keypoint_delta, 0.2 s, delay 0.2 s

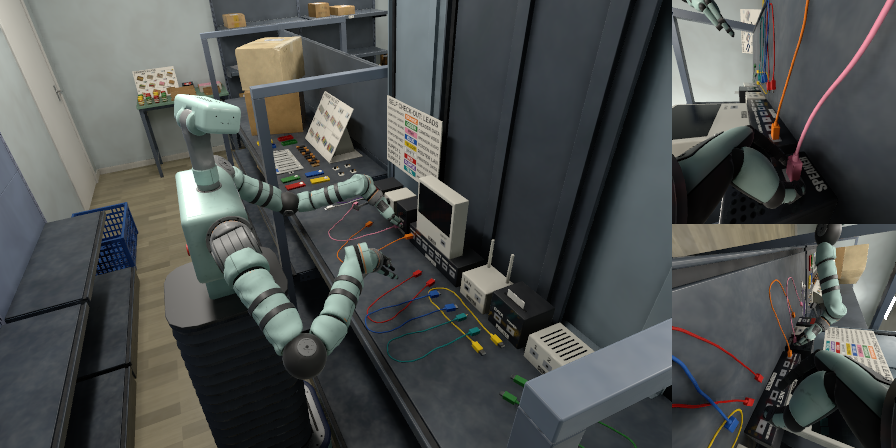R 116 765 935, 69 72 8, -12 0 99, 14, tips 13 21 104, 13 58 106, 6 36 62. L 179 835 1307, 60 77 22, -36 1 93, 15, tips 14 -21 104, 12 -60 105, 6 -36 59. Base. Camera 882, -4 53 85, 100 7 0

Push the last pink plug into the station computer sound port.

R500500500500500495499500504t500500500i500500500m500500499 L473476487503498498500499507t499500501i500501500m499500503 B500500500
